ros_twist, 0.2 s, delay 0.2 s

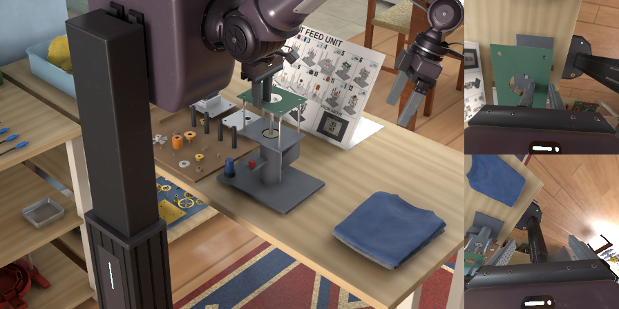R 271 -439 1208, -36 17 -92, -73 -67 16, 110. L 340 -15 1044, 0 0 -100, -100 -3 0, 28. Base. Camera -842 -1053 1914, 60 58 -55, 69 -72 -1

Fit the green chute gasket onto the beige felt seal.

right_twist: {linear: {x: 0.000, y: 0.000, z: 0.000}, angular: {x: 0.00, y: 0.00, z: 0.00}}
right_gripper: {position: 0.110}
left_twist: {linear: {x: 0.000, y: -0.001, z: -0.021}, angular: {x: 0.00, y: 0.00, z: 0.00}}
left_gripper: {position: 0.018}
cmd_vel: {linear: {x: 0.000, y: 0.000}, angular: {z: 0.00}}
